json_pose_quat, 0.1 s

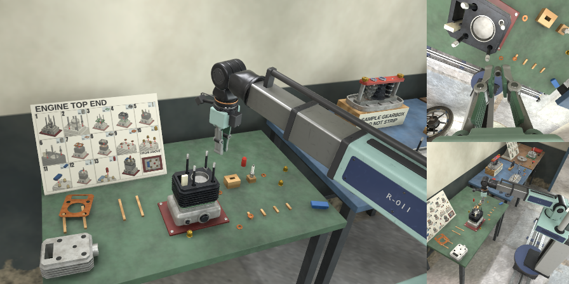R 694 217 267, 0 0 -100, 49 -87 0, 11. Base. Camera -109 606 850, 77 -35 -54, -36 -93 8
{"arm": {"position": [0.694, 0.217, 0.267], "rotation": [0.002, 0.968, 0.252, 0.001], "gripper": 0.011}, "base": [0.000, 0.000, 0.000]}

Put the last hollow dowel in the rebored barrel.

{"arm": {"position": [0.689, 0.285, 0.262], "rotation": [0.002, 0.946, 0.323, 0.001], "gripper": 0.000}}
